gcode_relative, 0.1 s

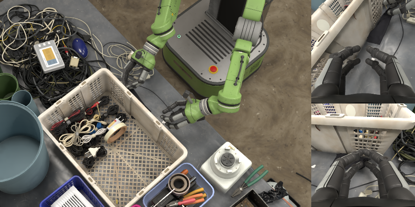R 654 105 70, 88 19 -44, 21 -98 0, 0, tips 18 -4 147, 18 6 148, -18 10 149, -18 -5 148. L 631 309 78, 65 -53 -55, -76 -51 -41, 12, tips 18 14 147, 18 -14 147, -18 -14 146, -18 14 147. Camera 1145 805 1795, -28 -30 -91, -75 66 1

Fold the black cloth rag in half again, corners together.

T1 G91 G1 X-1.2 Y-1.2 Z-4.2
T2 G91 G1 X0.0 Y0.0 Z0.0 A0.0 B0.0 C0.0 S11.3
